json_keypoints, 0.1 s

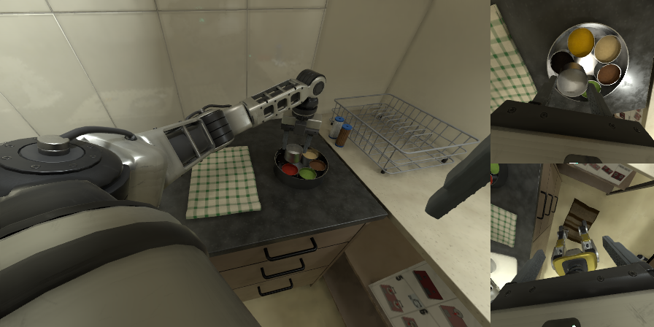R 276 -50 1238, 0 0 -100, 0 -100 0, 110. L 564 298 976, -1 0 -100, 48 -88 -1, 58. Base. Head 46 43. Camera 98 59 1364, 51 52 -68, 72 -70 0
{"right": {"points": [276.4, -49.7, 1358.0, 276.5, 15.3, 1237.9, 276.5, -114.7, 1238.0]}, "left": {"points": [564.8, 297.6, 1095.7, 582.6, 264.1, 975.5, 545.5, 332.2, 976.0]}, "base": [0.0, 0.0, 0.000], "head": [0.800, 0.752]}

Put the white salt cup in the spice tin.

{"right": {"points": [276.2, -49.6, 1358.1, 276.2, 15.4, 1238.1, 276.2, -114.6, 1238.1]}, "left": {"points": [585.3, 282.2, 1096.3, 602.7, 249.1, 976.3, 567.9, 315.0, 976.2]}}
